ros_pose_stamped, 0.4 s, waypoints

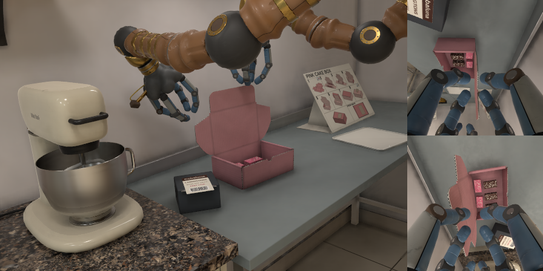R 741 14 1184, 8 0 -100, -49 87 -4, 32, tips 0 -26 179, 26 0 179, 0 26 179, -26 0 178. L 806 250 1112, -6 -57 -82, 76 50 -41, 32, tips 0 26 179, 25 0 179, 0 -26 179, -25 0 179. Base. Camera -85 955 1351, 73 -63 -27, -67 -74 -8
right_pose: {position: {x: 0.7405, y: 0.0137, z: 1.1836}, orientation: {x: -0.253, y: 0.967, z: -0.013, w: 0.039}}
right_gripper: {position: 0.0322}
right_thumb: {thumb_x: 0.0000, thumb_y: -0.0260, thumb_z: 0.1788}
right_index: {index_x: 0.0262, index_y: -0.0001, index_z: 0.1785}
right_middle: {middle_x: 0.0000, middle_y: 0.0258, middle_z: 0.1788}
right_ring: {ring_x: -0.0261, ring_y: 0.0000, ring_z: 0.1785}
left_pose: {position: {x: 0.8061, y: 0.2500, z: 1.1122}, orientation: {x: 0.409, y: 0.862, z: -0.284, w: 0.100}}
left_gripper: {position: 0.0318}
left_thumb: {thumb_x: 0.0000, thumb_y: 0.0258, thumb_z: 0.1786}
left_index: {index_x: 0.0255, index_y: 0.0001, index_z: 0.1785}
left_middle: {middle_x: -0.0002, middle_y: -0.0256, middle_z: 0.1787}
left_ring: {ring_x: -0.0254, ring_y: 0.0000, ring_z: 0.1787}
base: {forward: 0.0000, left: 0.0000, turn_left: 0.000}

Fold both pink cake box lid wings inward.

right_pose: {position: {x: 0.7877, y: 0.0100, z: 1.1781}, orientation: {x: -0.328, y: 0.944, z: 0.006, w: -0.018}}
right_thumb: {thumb_x: 0.0000, thumb_y: -0.0263, thumb_z: 0.1789}
right_index: {index_x: 0.0265, index_y: -0.0001, index_z: 0.1789}
right_middle: {middle_x: 0.0000, middle_y: 0.0257, middle_z: 0.1789}
right_ring: {ring_x: -0.0263, ring_y: 0.0000, ring_z: 0.1789}
left_pose: {position: {x: 0.8059, y: 0.2504, z: 1.1123}, orientation: {x: 0.409, y: 0.862, z: -0.284, w: 0.100}}
left_gripper: {position: 0.0316}
left_thumb: {thumb_x: 0.0000, thumb_y: 0.0259, thumb_z: 0.1786}
left_index: {index_x: 0.0258, index_y: 0.0002, index_z: 0.1787}
left_middle: {middle_x: -0.0002, middle_y: -0.0254, middle_z: 0.1790}
left_ring: {ring_x: -0.0257, ring_y: 0.0000, ring_z: 0.1789}
base: {forward: -0.0002, left: 0.0000, turn_left: 0.000}
